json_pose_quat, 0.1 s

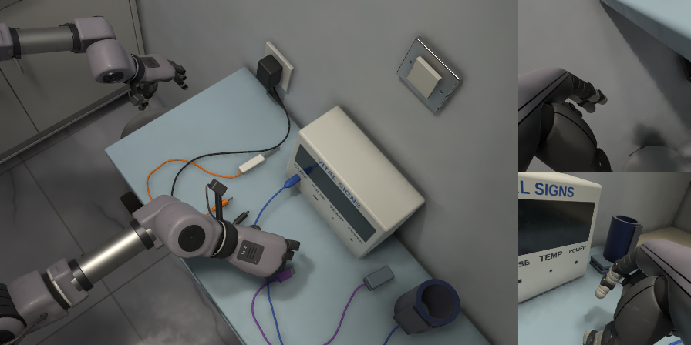R 541 -499 903, 47 0 -88, 43 -87 23, 22, tips 15 21 124, 23 71 125, 5 43 75, -11 40 67, -27 38 59. L 595 -12 734, 0 0 -100, -100 0 0, 96, tips 15 12 123, 26 -105 124, 5 -106 125, -16 -106 122, -40 -102 103. Camera 270 -651 1855, 31 27 -91, 79 -61 9
{"right": {"position": [0.541, -0.499, 0.903], "rotation": [0.060, 0.938, 0.246, 0.235], "gripper": 0.022, "thumb": [0.015, 0.021, 0.124], "index": [0.023, 0.071, 0.125], "middle": [0.005, 0.043, 0.075], "ring": [-0.011, 0.040, 0.067], "little": [-0.027, 0.038, 0.059]}, "left": {"position": [0.595, -0.012, 0.734], "rotation": [0.000, 0.707, -0.707, 0.000], "gripper": 0.096, "thumb": [0.015, 0.012, 0.123], "index": [0.026, -0.105, 0.124], "middle": [0.005, -0.106, 0.125], "ring": [-0.016, -0.106, 0.122], "little": [-0.040, -0.102, 0.103]}}

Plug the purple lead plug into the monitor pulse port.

{"right": {"position": [0.535, -0.512, 0.898], "rotation": [0.055, 0.951, 0.176, 0.248], "index": [0.023, 0.072, 0.125], "middle": [0.005, 0.043, 0.074], "ring": [-0.011, 0.039, 0.066]}}
